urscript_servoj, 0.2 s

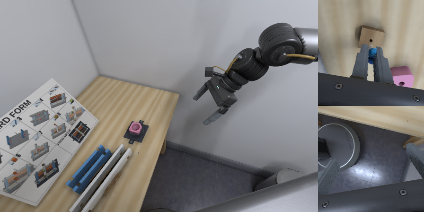R joints 106 63 -105 126 -56 15 73, 435 -262 255, 6 50 -87, 99 -11 0, 110. L joints 82 122 -122 76 -53 13 -1, -27 782 72, 0 1 -100, -75 -66 0, 10. Torso joints 790. Base. Head -14 49. Camera 126 -19 683, 64 -16 -75, -25 -97 0
servoj([1.8465, 1.1020, -1.8393, 2.1919, -0.9791, 0.2651, 1.2754]) # right
rq_move(0) # right
servoj([1.4276, 2.1273, -2.1216, 1.3217, -0.9267, 0.2195, -0.0243]) # left
rq_move(231) # left
set_torso([0.790])
set_base([0.000, 0.000, 0.0000])
set_head([-0.2508, 0.8515])

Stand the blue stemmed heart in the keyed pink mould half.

servoj([1.4239, 2.1282, -2.1170, 1.3229, -0.9287, 0.2212, -0.0248]) # left
rq_move(255) # left
set_base([0.000, 0.000, 0.0001])
set_head([-0.2495, 0.8514])
